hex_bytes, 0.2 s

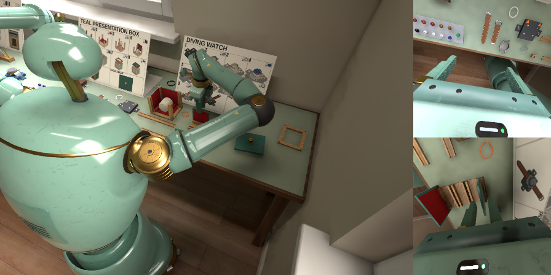R -13 642 719, 0 100 0, 40 0 92, 26. L -563 540 812, 0 100 0, 91 0 -42, 110. Base. Camera 749, 1 76 65, 100 -2 0

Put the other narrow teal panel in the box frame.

7FE7FF899800800800C44800800800800800800000800800800
